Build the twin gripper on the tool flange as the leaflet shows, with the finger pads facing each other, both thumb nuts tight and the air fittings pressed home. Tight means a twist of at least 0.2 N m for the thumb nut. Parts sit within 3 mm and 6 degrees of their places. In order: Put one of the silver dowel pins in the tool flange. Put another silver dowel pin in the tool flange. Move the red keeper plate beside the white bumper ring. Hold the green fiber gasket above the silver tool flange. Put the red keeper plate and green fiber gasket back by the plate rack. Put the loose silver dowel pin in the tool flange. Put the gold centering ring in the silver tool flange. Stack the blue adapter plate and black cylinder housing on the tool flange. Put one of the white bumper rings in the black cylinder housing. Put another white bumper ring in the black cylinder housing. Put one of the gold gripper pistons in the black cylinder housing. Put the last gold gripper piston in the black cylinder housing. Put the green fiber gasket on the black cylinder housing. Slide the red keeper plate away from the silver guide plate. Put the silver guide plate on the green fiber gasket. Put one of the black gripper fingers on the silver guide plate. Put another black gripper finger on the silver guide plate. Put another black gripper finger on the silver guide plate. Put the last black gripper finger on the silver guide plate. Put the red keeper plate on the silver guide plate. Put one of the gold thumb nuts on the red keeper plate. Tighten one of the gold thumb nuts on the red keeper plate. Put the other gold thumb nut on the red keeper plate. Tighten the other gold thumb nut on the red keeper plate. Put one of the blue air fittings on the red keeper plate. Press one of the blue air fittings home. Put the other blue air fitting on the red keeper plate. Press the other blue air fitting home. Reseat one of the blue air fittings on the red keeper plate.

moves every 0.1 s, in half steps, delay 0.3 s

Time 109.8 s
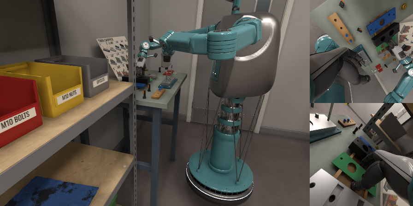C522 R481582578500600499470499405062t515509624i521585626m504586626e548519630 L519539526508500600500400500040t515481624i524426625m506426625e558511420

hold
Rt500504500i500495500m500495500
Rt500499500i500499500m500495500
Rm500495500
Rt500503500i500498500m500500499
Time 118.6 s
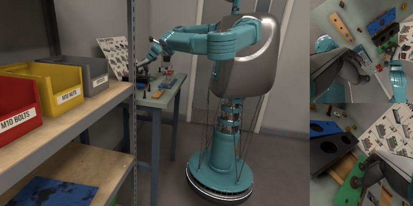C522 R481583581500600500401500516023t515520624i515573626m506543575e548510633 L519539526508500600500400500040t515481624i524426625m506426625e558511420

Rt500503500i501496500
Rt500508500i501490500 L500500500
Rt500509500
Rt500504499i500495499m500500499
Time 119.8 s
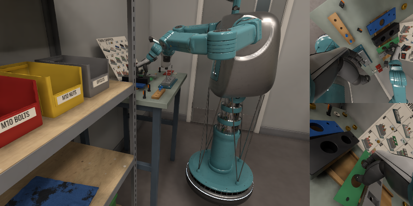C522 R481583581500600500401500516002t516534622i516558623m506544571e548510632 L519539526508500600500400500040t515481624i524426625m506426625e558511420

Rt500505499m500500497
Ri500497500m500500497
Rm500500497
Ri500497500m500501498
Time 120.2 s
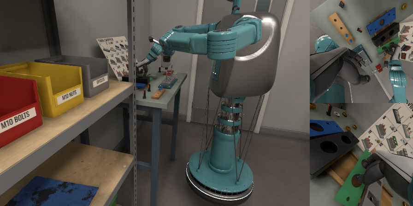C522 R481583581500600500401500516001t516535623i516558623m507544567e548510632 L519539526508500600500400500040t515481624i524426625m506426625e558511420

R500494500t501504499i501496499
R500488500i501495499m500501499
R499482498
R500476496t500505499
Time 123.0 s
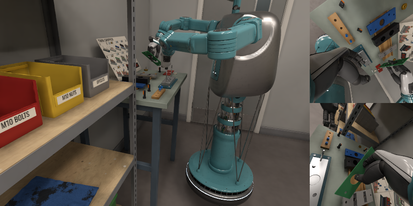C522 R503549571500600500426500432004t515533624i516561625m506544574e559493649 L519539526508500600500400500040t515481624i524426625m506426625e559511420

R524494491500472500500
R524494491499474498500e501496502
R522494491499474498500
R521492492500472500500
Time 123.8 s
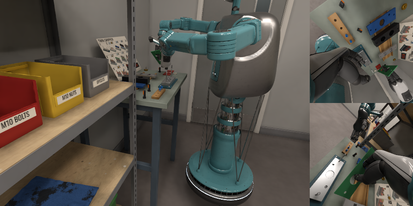C522 R513546568499600500458500409004t515533624i515561625m506544574e560494650 L519539526508500600500400500040t515481624i524426625m506426625e558511420

R524492491499474498500
R522492491500474500500
R519496493500478500500
R513496494500484500500
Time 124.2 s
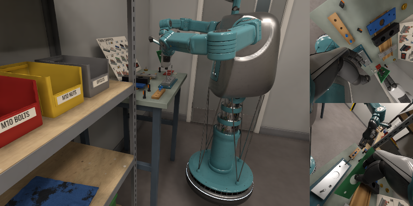C522 R518545566500600500478500403004t515533624i515561625m506544574e560495650 L519539526508500600500400500040t515481624i524426625m506426625e558511420

hold
R502500499499498498500
hold
R500500500500500500500
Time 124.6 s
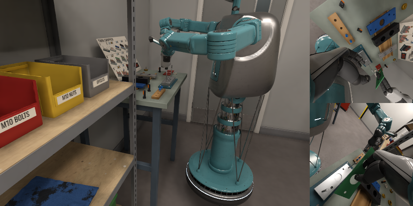C522 R521544564499600500492500400004t515533624i515561625m506544574e559496649 L519539526508500600500400500040t515481624i524426625m506426625e558511420

Lt500498500i500502500m500502500
L500494504495500498500t500492500i500508500m500508500
L502490508489498496500t500489500i500511500m500512500
L501484511483496493500t500490500i500510500
L502480513479496493500t500493499i499503499m500503499
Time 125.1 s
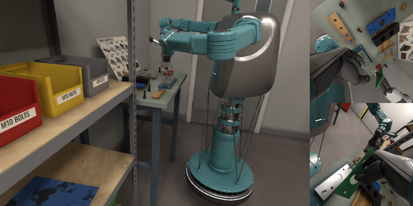C522 R522544564500600500492500400004t515533624i515561625m506544574e559497649 L519539526508501600500400501038t515480624i524427625m506427625e558511420

L501478515476496492500t500501500i500501500m500501500
L502478517476498492500t499500500
L502478517476498492500t501490497i499506499m500506498
L502478517476496492500t500500501i500501500m500501500
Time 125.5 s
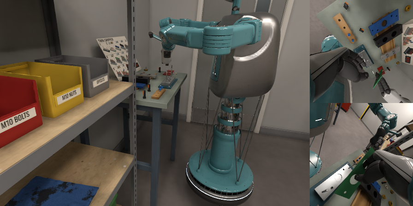C522 R522544564500600500492500400004t515533624i515561625m506544574e559496649 L519537528506511599496401512018t515470624i524437625m506437625e554507423

L502478517476496492500t500497500i500502500m500502500e470458539
Re500492500 L502478519476496492500t501490497i500505498m500505498
L501478520476496492500t500499500i501500500m500501500
L500478518478498491500t500503501i500498501m500498501
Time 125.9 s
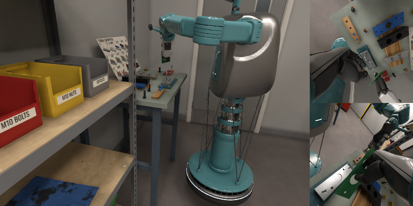C522 R522544564500600500492500400004t515533624i515561625m506544574e559497649 L519532532505531595488406531012t516466623i523439625m506440624e546497432

L500476518478498491500
L502478517476496492500
L501484520479496493500e486456549
L501492521484498494500e490456545
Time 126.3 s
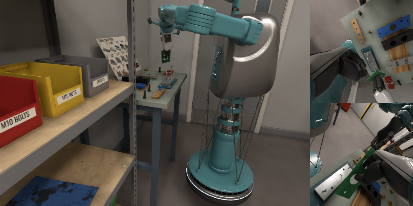C522 R521544564500600500492500400004t515533624i515561625m506544574e559495649 L519528535505545589481413545008t516464623i524440625m506441624e541491440

Re500504500 L502500519492500497500
L501508515497500499500e495490518
L498508510
hold
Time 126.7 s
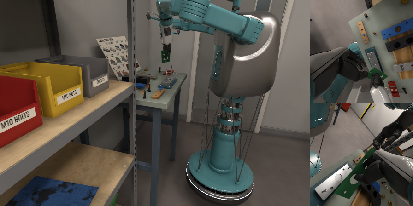C522 R521543564500600500492500400004t515533624i515561625m506544574e559495649 L519525539506558581476422558015t515468624i523438626m506439625e538482450

hold
hold
L500508504
L503514510e497498508
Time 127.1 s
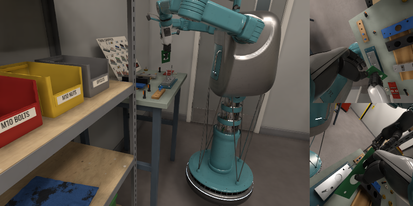C522 R522544564500600500492500400004t515533624i515561625m506544574e559495649 L520526542506559580475423559015t515468624i523438626m506439625e537481453

L502516513
L500514513
L502512513e497494512
L502510513
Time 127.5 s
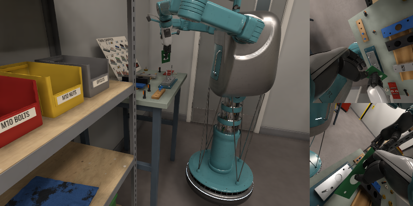C522 R522544564500600500492500400004t515533624i515561625m506544574e559495649 L520528543506559580475423559015t515468624i523438626m506439625e537481454

L502508513
L502510513e497494512
hold
hold
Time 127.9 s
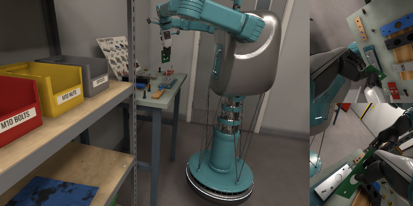C522 R521544564500600500492500400004t515533624i515561625m506544574e559494649 L520530546506559581475423558015t515468624i523438626m506439625e536480456

hold
hold
L498500501
L499502503t500497500i500503500m500503500
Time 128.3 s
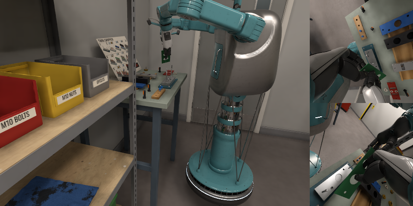C522 R522544564500600500492500400004t515533624i515561625m506544574e559494649 L520532547506559580475423559015t515468624i523438626m506439625e536480457

Lt500495500i500506500m500505500
Lm500505500
Lt500496500i500506500m500505500
Lt500496500i500506500m500505500
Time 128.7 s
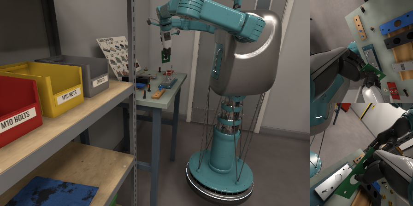C522 R522544564500600500492500400004t515533624i515561625m506544574e559494649 L520532547506559581475423558012t515467624i524439626m506440625e536480457

Lt500496500i500506500m500505500
Lt499496500m500504500
Lt500495498i499505498m500503498
Lt502482492i497510495m499508495
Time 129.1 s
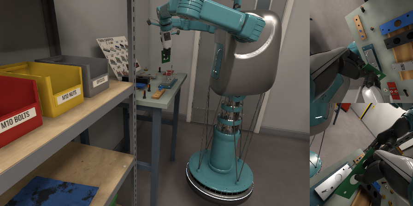C522 R522544564500600500492500400004t515533624i515561625m506544574e559494649 L520532547506559581475423558000t516462624i524446626m506446625e536480458

Lt504470484i496515492m498514491
Lt505466482i495517492m498515491
Lt505468483i495517492
Lt504469483
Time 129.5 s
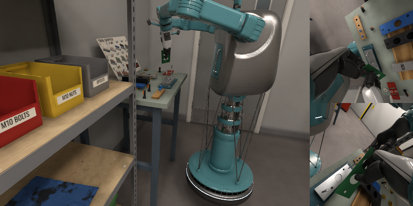C522 R522544564500600500492500400004t515533624i515561625m506544574e559494649 L520532547506559581475423558000t515460624i523449625m506448625e536480457

Rt500497500i500503500
R500496500i500504500 Lt505469483
R500494500t500497500
R500492500t500496500i499505500
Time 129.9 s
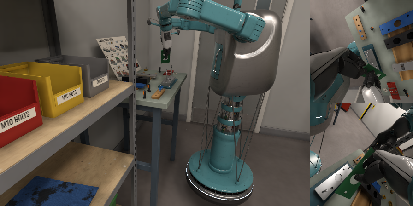C522 R522544564500600500492500400005t515532624i515561625m506544574e559494649 L520532547506559581475423558000t515458623i525449625m507448625e536480458

R500490500i499505500
R500486500t500495500i499505500
R500486500i500503500
R500484500t500496500i500503500
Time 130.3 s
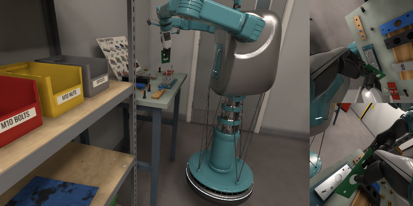C522 R522542564500600500492500400011t515529624i515566625m506544574e559494649 L520532547506559581475423558000t515458623i525449625m507448625e536480457

R502482499
R502480499i500502500
R500478500i500501500
R499476503
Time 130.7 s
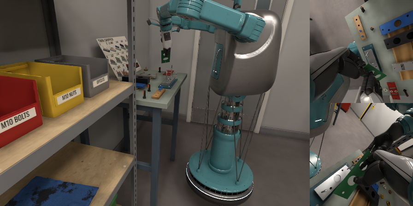C522 R522538564500600500492500400018t515524624i515570625m506544574e559492649 L520532547506559581475423558000t515458623i525449625m507448625e536480458

R500474509
R501474520
R501474530
R503478539
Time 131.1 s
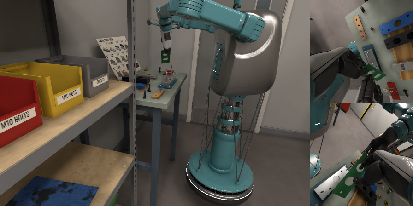C522 R522534565500600500492500400019t515523624i515571625m506544574e560491649 L520532547506559581475423558000t515458623i525449625m507448625e536480458

R505484542e525492524
R502492528 Le500498500
R501498511
Lt506469483i494517491m497516490
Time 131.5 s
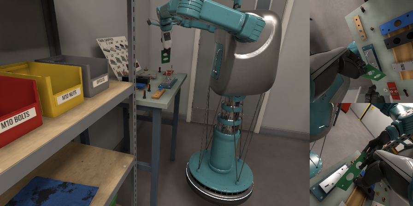C522 R522529572500600500492500400019t515523624i515571625m506544574e563489652 L520532547506559581475423558000t515458623i525449625m507448625e536480458

hold
hold
R498500501499502498500
R499500503497506495500e498512501
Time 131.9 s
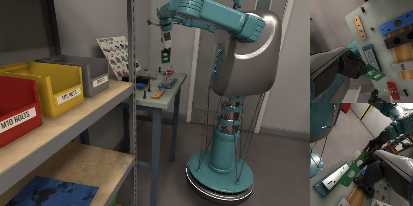C522 R523528574500600500492500400019t515523624i515571625m506544574e565488654 L520532547506559581475423558000t515458623i525449625m507448625e536480458

R496502506496512491500
R492504511493518486500e502526504
R490504516492524479500e503534505
R491506522489530472500e507538510 L500500500
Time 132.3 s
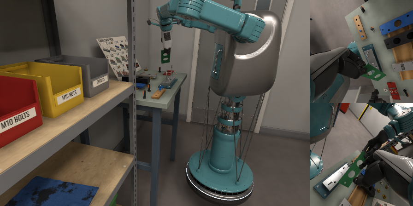C522 R522528574502600498489499401019t515523624i515571625m506544574e565489654 L520532547506559580475423559000t515458623i524449625m508448625e536480458

R487510528486536467500e511544513
R483510535484540463500e515546513
R486514545485546459500e520550515
R488520554484550452500e527554516 Lt507469483m497516490
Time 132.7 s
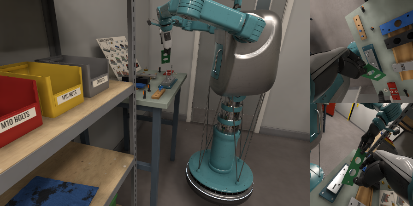C522 R521529578519598489469495405019t515523624i515571625m506544574e566496656 L520532547506559581475423558000t515458623i524449625m508448625e536480458

R486526564483554446500e532554516
R488530572484556443500e536552516
R492534581484558439500e541550516
R499538591485560436500e547546515
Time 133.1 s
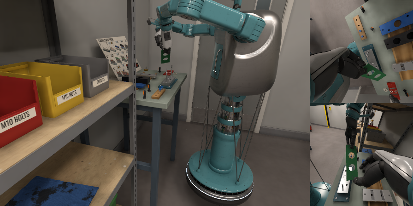C522 R518532588542584467437501422019t515523624i515571625m506544574e571507659 L520532547506559581475423558000t516458623i524449625m507448625e536480458

R506542599484560434500e552540515
R512544603485560432500e554534516
R520544606485558432500e554528516
R528544609486558434500e556522515
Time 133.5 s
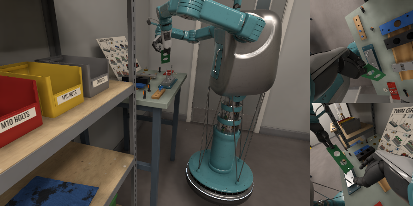C522 R518540608553550432415534459019t515523624i515571625m506544574e583519664 L520532547506559581475423558000t516458623i524449625m506449625e536479458

R534540608487556435500e557516513
R541536604488552437500e552508511
R543534599489550441500e549502510
R544528592491546444500e545498510
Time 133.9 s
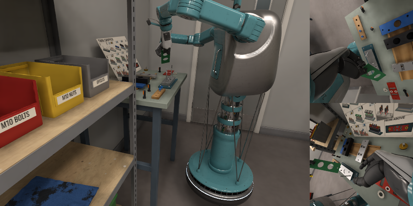C522 R523548631534518408431571489019t515523624i515571625m506544574e596525667 L520532547506559581475423558000t516458623i524449625m506449625e536479458

R547522584491542449500e540496510
R545516576492538455500e535492508
R541512567493534461500
R538508555492528466500e524490504
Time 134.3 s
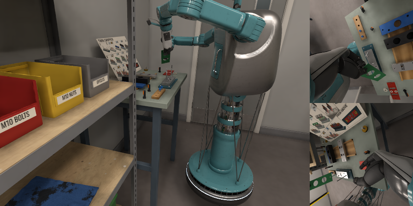C522 R530553649506503400461592501019t515523624i515571625m506544574e604525669 L520532547506559581475423558000t516458623i524449625m506449625e536479458

R531506545495524471500
R524504537496520478500e515496504
R519502526497514484500
R514502515497508490500
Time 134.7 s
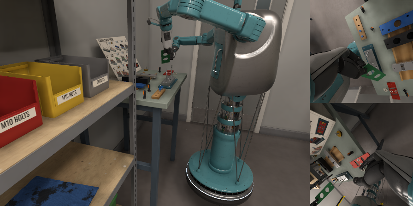C522 R538556663481499402489599501019t515523624i515571625m506544574e610522670 L520532547506559581475423558000t516458623i524449625m506449625e536479458

hold
R501500502
R500500500 Li494518490
hold
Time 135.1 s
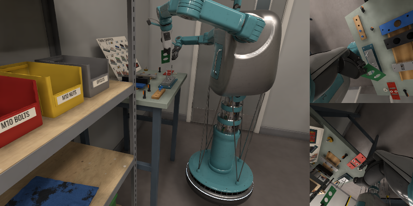C522 R541556668472500404500600500019t515523624i515571625m506544574e613521671 L520532547506559581475423558000t516458623i524449625m506449625e536480458

hold
Rt500498501i500501501
Rt500491502i501509502m500501510
Rt500479502i501521502m499511533
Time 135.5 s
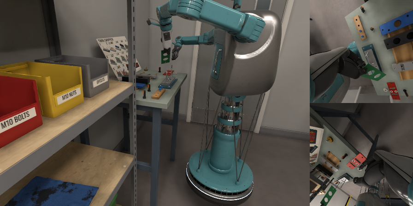C522 R541556668472500404499600500019t515523624i515571625m506544574e613521671 L520532547506559581475423559000t516458623i524449625m506449625e536480458

Rt501472499i505528499m498541547
Rt501473497i507524497m498553540
Rm501551519
Ri504507498m502530503
Rm502514499
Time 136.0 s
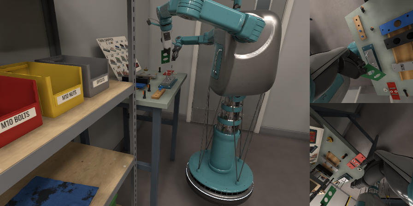C522 R541556668472500404499600500052t515505626i517591627m505553606e613521671 L520532547506559581475423559000t516458623i524449625m506449625e536480458

hold
hold
hold
hold
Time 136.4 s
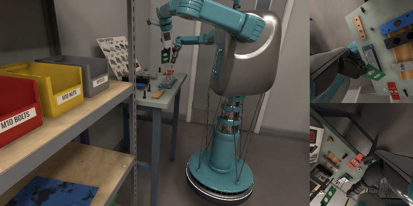C522 R541556668472500404499600500096t516488623i523605624m506604625e613521671 L520532547506559580475423559000t516458623i524449625m506449625e536480458

hold
R499514498t500505501i500497501m500498500
R499530498t500511501i500489501m500492500
R499548498t500516501i500484501m500487500
R498560496t499513500i501487500m500487500
R497566495t499512500i501488500m500487500
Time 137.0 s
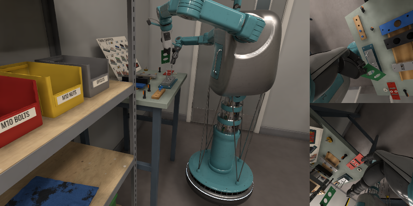C522 R541559668472500404499600500095t516492624i523602625m506604625e613523670 L520532547506559581475423559000t516458623i524449625m506449625e536480458

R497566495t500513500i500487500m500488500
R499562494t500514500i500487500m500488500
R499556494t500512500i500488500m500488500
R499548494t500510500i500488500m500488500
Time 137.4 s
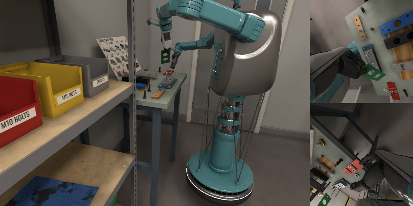C522 R541571667472500404499600500066t515507624i524586625m506589625e610528668 L520532547506559580475423559000t516458623i524449625m506449625e536480458

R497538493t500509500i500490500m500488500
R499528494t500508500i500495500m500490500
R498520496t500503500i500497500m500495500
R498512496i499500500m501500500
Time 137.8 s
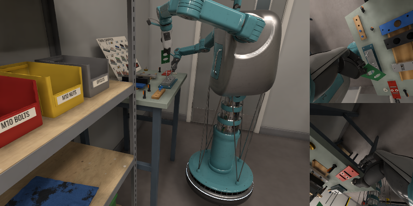C522 R541582666472499404499600500036t515521624i524571625m506574625e605534665 L520532547506559580475423559000t516458623i524449625m506449625e536480458

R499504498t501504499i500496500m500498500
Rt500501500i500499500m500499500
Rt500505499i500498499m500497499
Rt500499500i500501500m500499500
